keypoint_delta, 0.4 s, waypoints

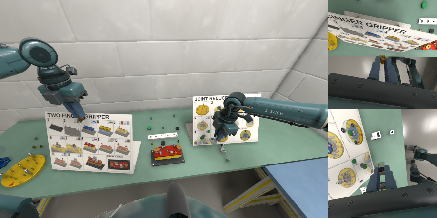R 265 440 340, -1 100 0, 13 0 -99, 13. L -316 266 306, 0 100 0, 100 0 -9, 12. Base. Head 5 38. Camera 595, 0 62 79, 100 0 0

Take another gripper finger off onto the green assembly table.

R536571502502501487498500513 L500500500488500501512500499 B500500500
